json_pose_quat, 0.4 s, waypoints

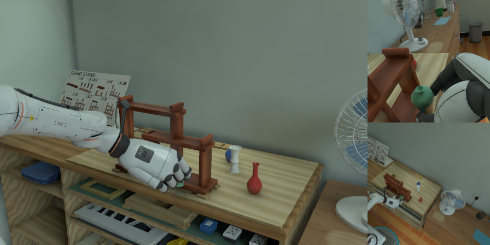R 566 -39 72, 71 0 -71, -1 -100 -1, 13, tips 22 42 176, 22 89 178, 10 64 88, -14 61 80, -31 60 72. Base. Camera -153 -505 475, 82 51 -28, 53 -85 0
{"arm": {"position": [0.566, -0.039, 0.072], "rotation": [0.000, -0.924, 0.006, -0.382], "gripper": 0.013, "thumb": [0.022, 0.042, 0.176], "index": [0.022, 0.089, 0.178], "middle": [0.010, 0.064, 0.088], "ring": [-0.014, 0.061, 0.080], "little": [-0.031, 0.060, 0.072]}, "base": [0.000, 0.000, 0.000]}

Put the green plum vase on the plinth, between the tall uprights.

{"arm": {"position": [0.576, -0.038, 0.071], "gripper": 0.000, "thumb": [0.023, 0.056, 0.173], "index": [0.024, 0.076, 0.174], "middle": [0.009, 0.062, 0.090], "ring": [-0.014, 0.061, 0.079], "little": [-0.031, 0.060, 0.073]}, "base": [0.001, 0.001, 0.000]}
